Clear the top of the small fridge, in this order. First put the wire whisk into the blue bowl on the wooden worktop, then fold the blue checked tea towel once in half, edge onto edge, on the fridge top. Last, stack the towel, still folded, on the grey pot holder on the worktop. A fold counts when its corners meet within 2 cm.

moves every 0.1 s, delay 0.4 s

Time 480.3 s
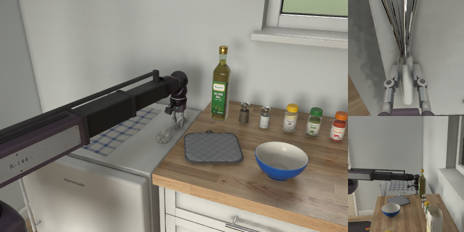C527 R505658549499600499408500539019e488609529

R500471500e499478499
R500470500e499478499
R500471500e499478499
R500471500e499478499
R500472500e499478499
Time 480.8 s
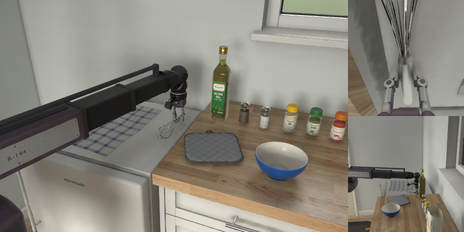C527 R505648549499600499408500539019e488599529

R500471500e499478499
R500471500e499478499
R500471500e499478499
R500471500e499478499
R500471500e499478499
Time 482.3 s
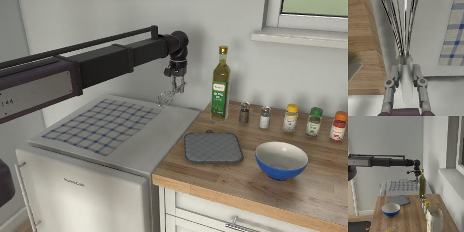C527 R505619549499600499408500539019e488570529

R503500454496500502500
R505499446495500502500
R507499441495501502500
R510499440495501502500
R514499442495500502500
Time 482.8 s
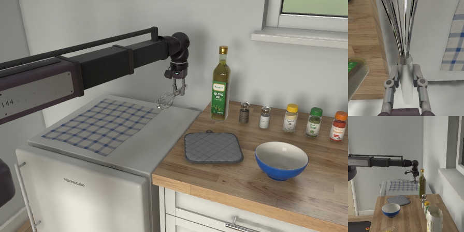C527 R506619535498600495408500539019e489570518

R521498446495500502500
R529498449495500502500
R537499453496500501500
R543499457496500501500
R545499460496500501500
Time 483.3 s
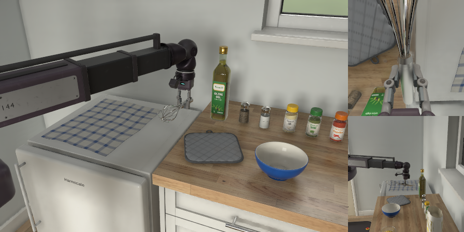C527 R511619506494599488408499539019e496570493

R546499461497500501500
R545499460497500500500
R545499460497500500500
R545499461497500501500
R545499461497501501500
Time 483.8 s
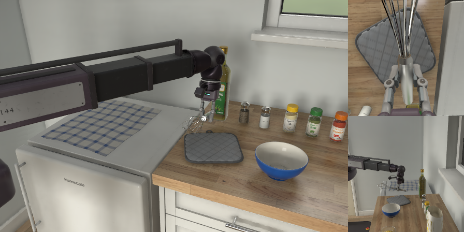C527 R535618479491598481408499540019e517570475

R544499460497501501500
R543498461497500501500
R539498466
R532499472498500500500
R524499478498500500500
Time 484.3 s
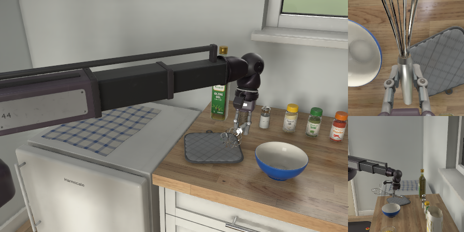C527 R559617457489597476409499541019e541570459

R517499485498500500500
R509499493
hold
hold
hold
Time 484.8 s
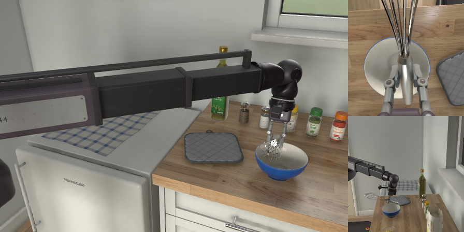C527 R575617444488596473409500541019e556570448

R500500500
R500500498
R501500494
R502500493
hold
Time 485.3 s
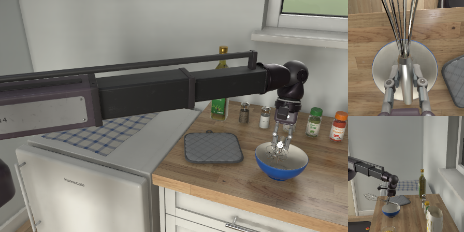C527 R576617443488595473409500541019e557570448

hold
hold
R500502500
R500509500e500509500
R500517500e500517500
R500524500e500521499
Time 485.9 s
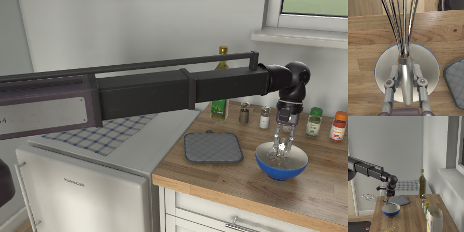C527 R576617441488596473409500541019e557570446

R500526500e500522499
R500524500e500522500
R500518500e501519501
R500509500e500510501
hold
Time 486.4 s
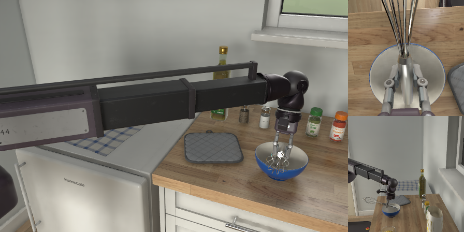C527 R576627441488596473409500541019e557579446

hold
hold
hold
R500500500500500500515
R500500500500500500510
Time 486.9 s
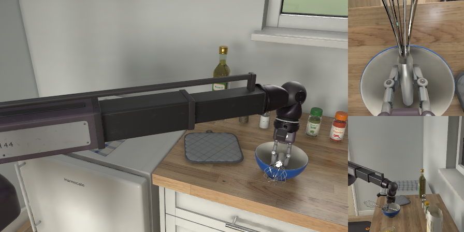C527 R576631441488595473409500541018e557584446

hold
hold
R500500500500500500509
hold
hold
hold
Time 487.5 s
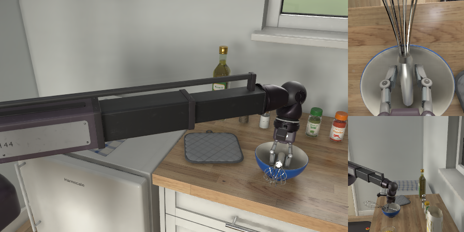C527 R576631441488595473409500541029e557584446

hold
hold
R500498501
R500492501e500492501
R500484500e500485500
R500480500e500480500
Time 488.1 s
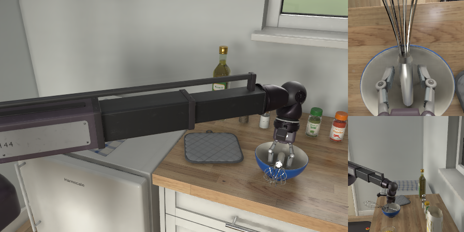C527 R576631441488596473409500541038e557584446

R500481500e500482500
R500488500e500488500
hold
hold
hold
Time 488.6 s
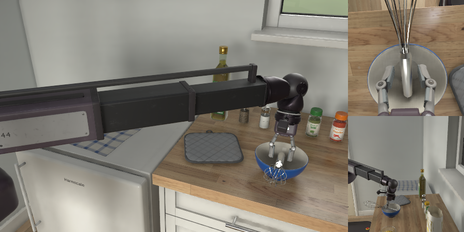C527 R576623441488595473409500541038e557576446

hold
R490500504500503500500
R478501509501506500500
R465501515501510499500
R455500519501513499503
R447500521502515499503
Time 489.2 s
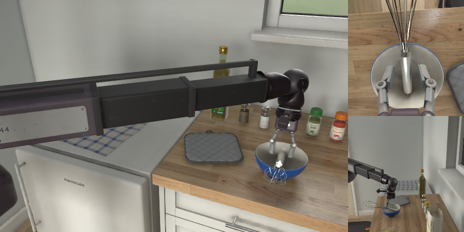C527 R576622441488595473409500541038e556575447

R443501523502517499497
R441501524502518499500
R441500525501517500500
R442500524501517500500
R442500525501518500500
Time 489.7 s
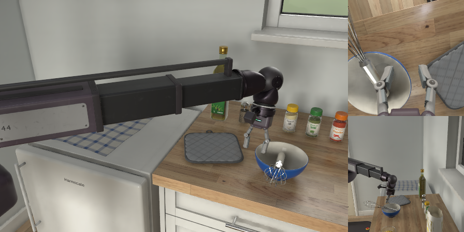C527 R553622450484596478420501561039e534575452

R441500525501518501500
R441500524501517502500
R441500524501517502503
R442499525501517501497
R442499525500518502500
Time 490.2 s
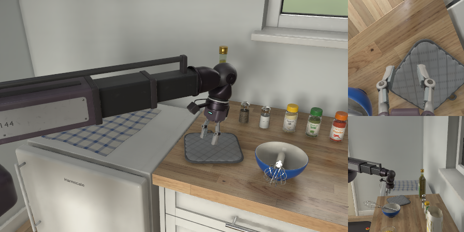C527 R521623463480597486445500583036e505575459

R442499525500518502496
R442499525500517503500
R442498525500517503500
R443498525500517503500
R443498525500517503500
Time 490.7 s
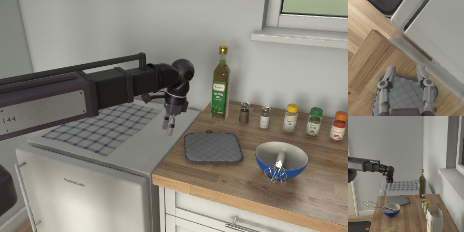C527 R486623477474596495478499597032e478575465

R443498525500517503503
R442497526499517504500
R442497525499517504497
R442497524499517505500
R442498524499517505500
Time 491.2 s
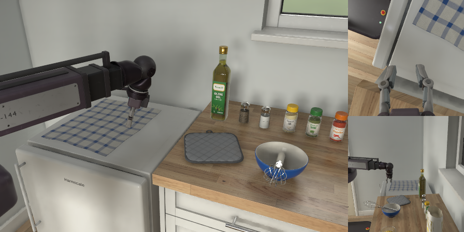C527 R457622489469595502506500600032e452575471

R442497525499517505500
R442497526499517505500
R442497525498517506500
R442497525498517506500
R442496526498517506497
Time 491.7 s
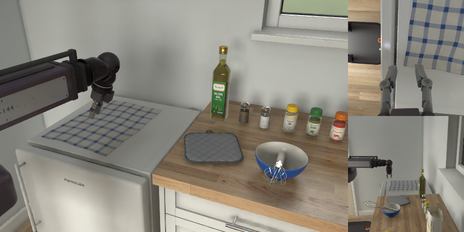C527 R425621501464593510537504593029e427575477

R442495526498516506507
R443496526498515507500
R449497523498514506500
R457497519499512505500
R468496515499509504500
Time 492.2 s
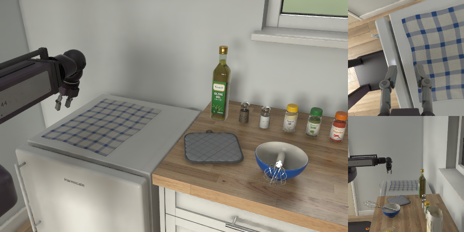C527 R393619515460590518563513576027e403575484

R478497511499506503500
R489498507500503502500
hold
R500500501
hold
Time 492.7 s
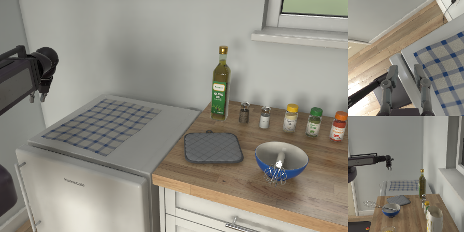C527 R369618524457587523577522560026e387575489

hold
R500504500e500504500
R500510500e500511500
R500517501e500517501
R500523501e499520501
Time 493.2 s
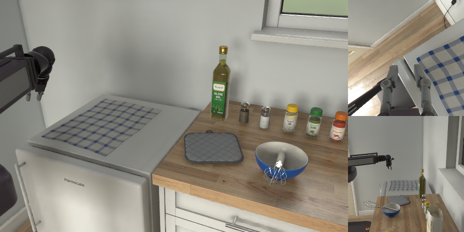C527 R368617525456586524577523559026e387575490

R500528500e498522501
R500529500e498522501
R500527500e499522501
R500527500e500522500
R500527500e500522500
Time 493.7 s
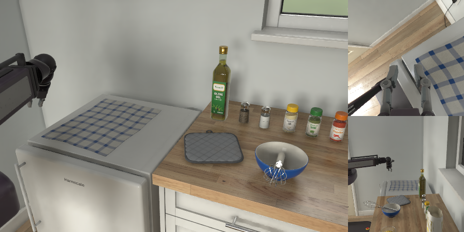C527 R368627525457587524578522559026e387584490

R500527500e500522500
R500526500e500522500
R500526500e500522500
R500526500e500522500
R500524500e501522500
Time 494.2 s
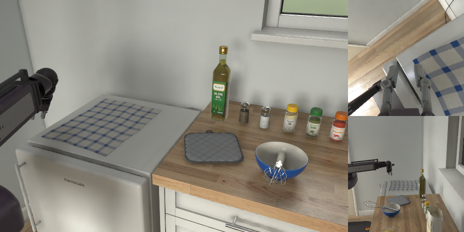C527 R367639525457587523578522559026e386596490

R500519500e502521499
R500511500e502512499
hold
hold
R500506501496501494500
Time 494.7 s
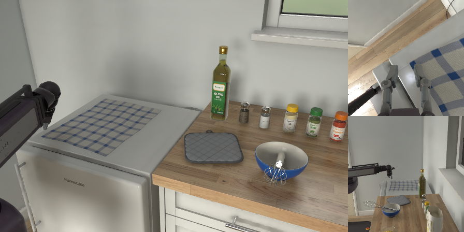C527 R367651525456587524577523559026e387609490

R499512502492501487500
R498514503489502482500
R498512502488502479500
R498508502489502480500
R498504502491502484500
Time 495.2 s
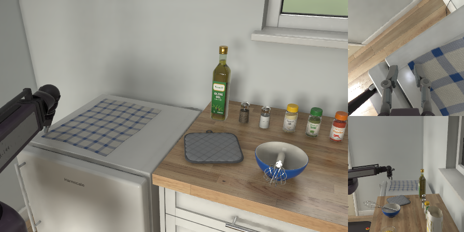C527 R367655526464591520580519557026e383610492

R498503501493501488500
R498502501495501492500
R498501500
R499501500498500500489
R501501501
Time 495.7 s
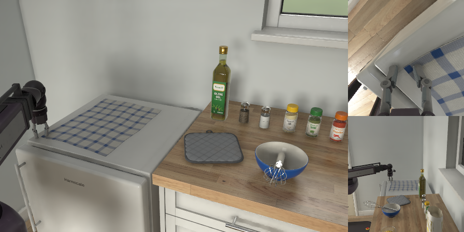C527 R367658527499600503585500553027e370609501

R502501502499500501481
R503501503
R503501503499500502493
R502501502
R502501502
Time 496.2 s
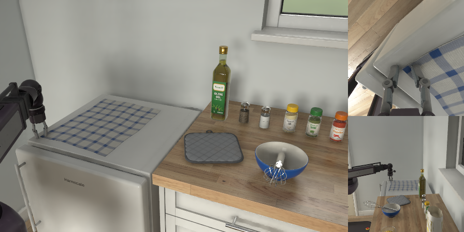C527 R367658527501600501585498552009e369609503

hold
R502501502
R502501502500500500490
hold
hold
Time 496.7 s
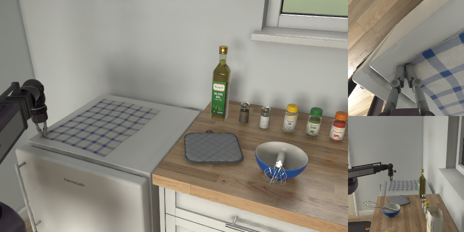C527 R368658528500600501585499552005e370610504

R502502502499500501500
hold
hold
R505501503501499504500
R509501504504498507500
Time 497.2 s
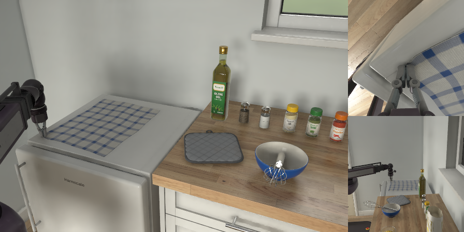C527 R368658527500600501585499552000e370610504

R513500505506497511500
R516498506508496514500
R518495507511495517500
R518491506512495518500
R516488503511496516500
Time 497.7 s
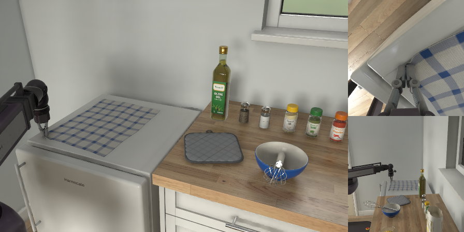C527 R371658528491599506584504554000e376610502

R513488503510496513500
R509490503507497509500
R507493502505498506500
R504496501503499504500
hold
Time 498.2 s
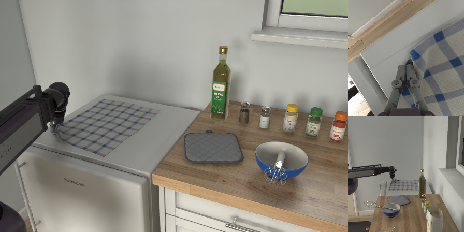C527 R379654531462590522576516563000e394610496

hold
hold
hold
hold
R506496504503499503500
R514491508507497506500
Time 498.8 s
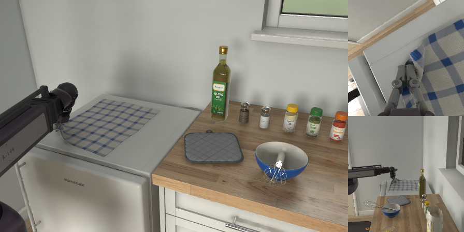C527 R381652531456586526573518566000e398610495

R523486513512495510500
R528480517516493513500
R533475522519492513500
R535472528521492512500
R533473536523492509500
R530476542523493506500
R528479545523493503500
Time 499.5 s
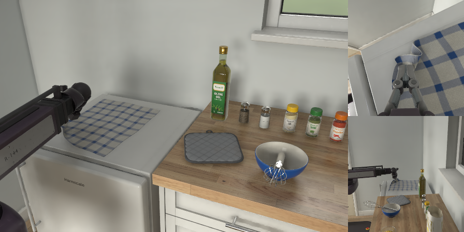C527 R392645538440571537565515575000e415610498

R525482547522493499500
R519492551519494493500
R512501554515495488500
R507509555511495484500
R505514555508494482500
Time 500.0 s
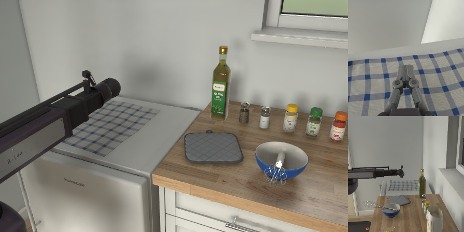C527 R410632561427544552551485585000e435610514

R502520552503493479500
R500525549499493477500
R498527546496493476500
R497527543493494476500
R496524534491495479500
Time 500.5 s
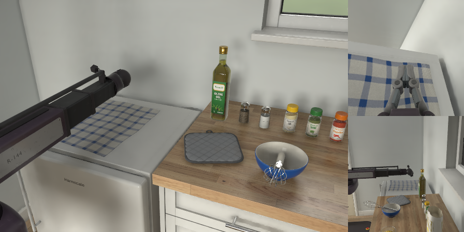C527 R414636588433552553534458584000e436610542

R495520523491496483500
R496515514493498487500
R498509510495499491500
R499504506497499495500
hold
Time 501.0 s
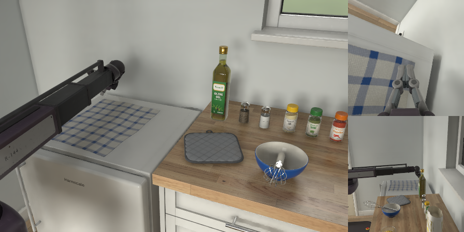C527 R412650610455581539506459591000e426610569

hold
hold
R495500490498503501514
R490500479496506503508
R483499467495510505500
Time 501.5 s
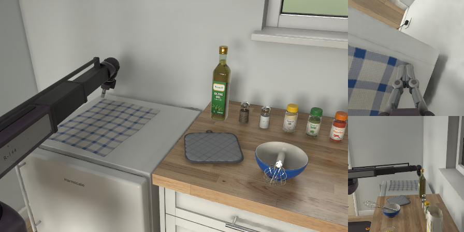C527 R412653614464588532499465594000e422610574

R479499458494513506506
R476499450492515507500
R474499446491516507508
R473499445491516507500
R472499445491516507505
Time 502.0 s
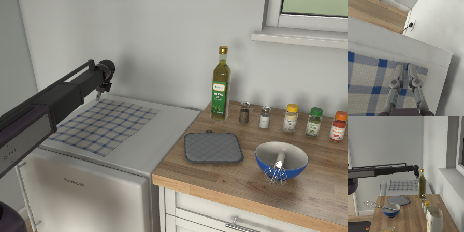C527 R405653600463587531515472595006e417610561

R473500445491517508500
R472500445490517508505
R472499445490516507500
R473499445490516507505
R474499445490516507500
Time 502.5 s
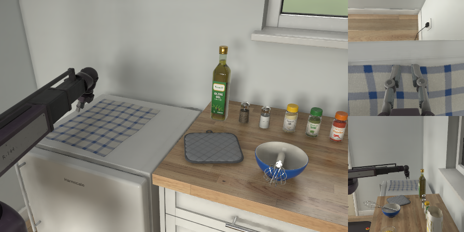C527 R390653570460587529546492588018e405610533

R473500447491516507504
R475499454491514506500
R480499461492512505500
R485500471494509503500
R490500479496506502500
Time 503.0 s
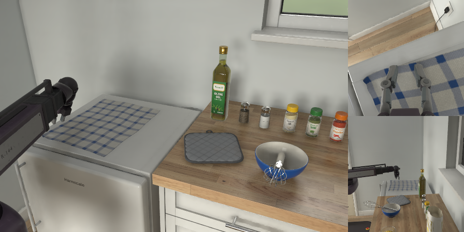C527 R375652541457587526570514570030e393610504

R495500489
R498500497499501501505
hold
hold
R501500500500499500497
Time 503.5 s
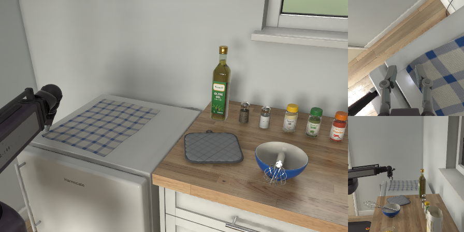C527 R367652526456586524579524556030e387610490

hold
R500500500
hold
hold
R499506501497500493500
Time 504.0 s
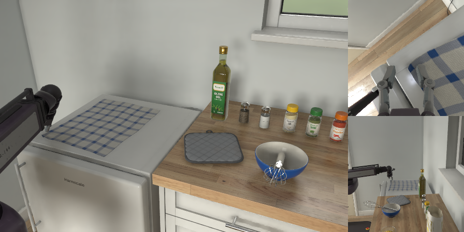C527 R367652526456586524579525557032e387610491

R499511501493500486500
R498513501490501482500
R498512501489501480500
R498508501490500480500
R499505501491500483500
R499503500493500488500
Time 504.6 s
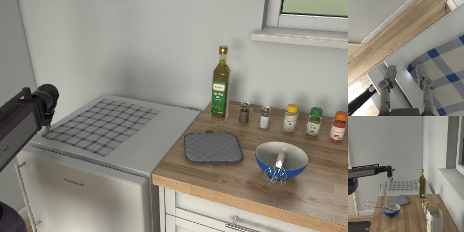C527 R367655526468593518582518555032e380610495

R499502500495500492500
R499501500496500496500
R500500500498500499488
R502500501
R503500502499500501478
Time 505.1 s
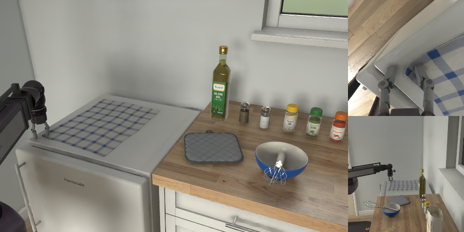C527 R366658527498600503585500553033e369610502

R504501503
R505501504500500501492
R504501503500500502494
R504501503499500501495
R503501503
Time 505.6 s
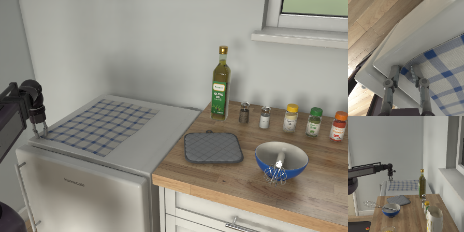C527 R367658527501600501585499553012e369609503

hold
R502501502500500501500
R502501502
hold
hold
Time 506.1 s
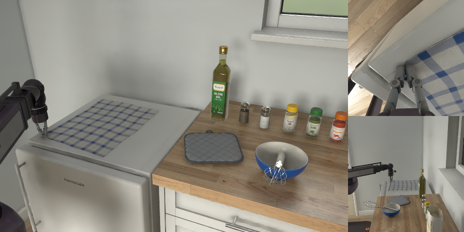C527 R368658528501600500585499553004e370610504

R505501503502499504500
R509501504505497509500
R514499505508496514500
R518496507510495517500
R519491507512494519500
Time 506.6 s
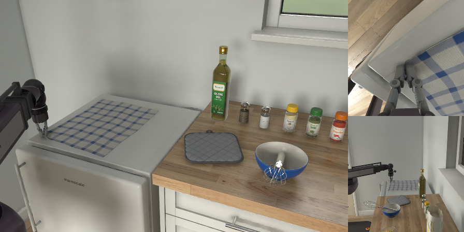C527 R369658528500600501585500553004e371610504

R520486507514494521500
R523481508516494521500
R526479511517493520500
R530476515518493518500
R533474518520493516500
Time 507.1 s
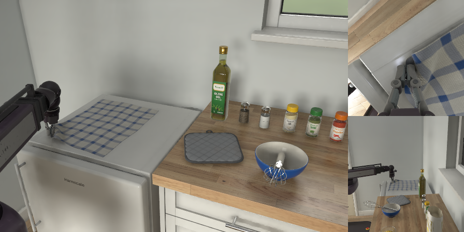C527 R376656530471594517578513562002e391610498

R534473523521493514500
R533472528521492512500
R531475535522492508500
R529478540522493504500
R525481544522493501500
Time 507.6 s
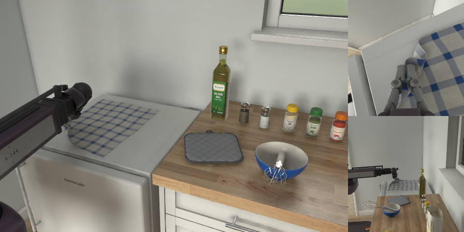C527 R392644538439570538564514576002e416610497

R522485546521494498500
R516494549517494493500
R510504551512494488500
R506511552509495484500
R504514551507495482500
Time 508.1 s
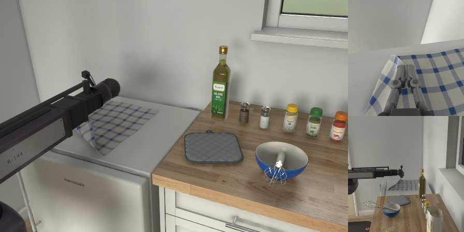C527 R407633559427546551551487585002e434610514

R502519549503494480500
R500524547499493478500
R498527543496493477500
R497526539494493477500
R497523530492495480500
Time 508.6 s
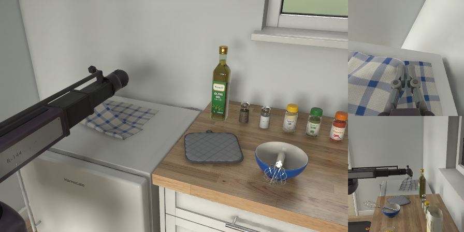C527 R412637586434554552534459585002e434610541

R497519522492496483500
R497513514493497487500
R498508510495498491500
R498504505497499496500
hold
